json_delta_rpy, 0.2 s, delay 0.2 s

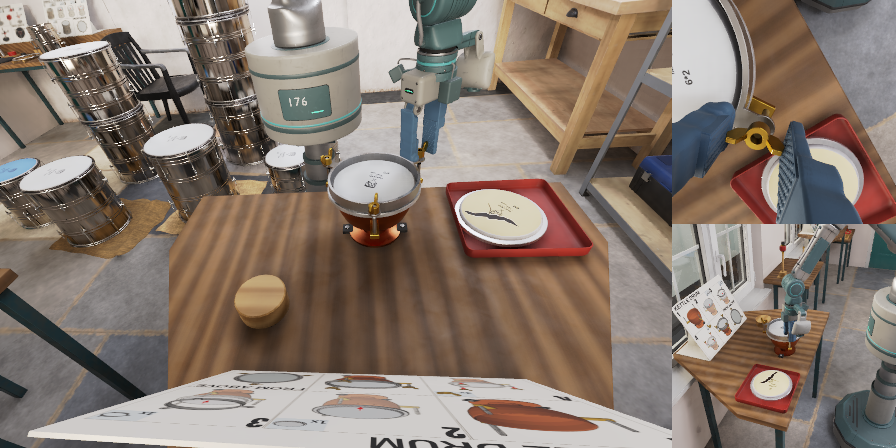R 515 266 157, 0 -1 -100, -58 82 -1, 39. Base. Camera 1077 106 476, -75 -5 -66, 2 99 -10

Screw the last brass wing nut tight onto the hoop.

{"arm": {"position": {"x": 7.3, "y": -0.4, "z": -0.1}, "rotation": {"roll": 0.2, "pitch": 0.1, "yaw": -21.0}, "grip": 0.37}}
